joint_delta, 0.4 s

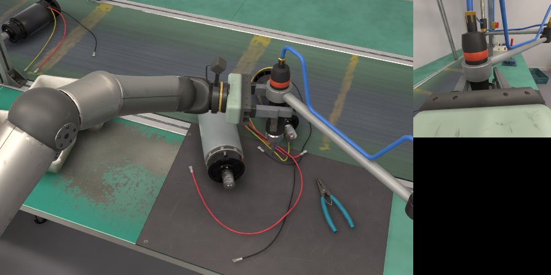R joints 18 53 7 72 70 -64 -54, 736 -367 282, 32 -94 -7, -95 -32 0, 52. Torso joints 470. Base. Camera -70 -536 975, 66 28 -70, 38 -93 -2

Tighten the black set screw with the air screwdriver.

R455430509640454491576499 B500500500
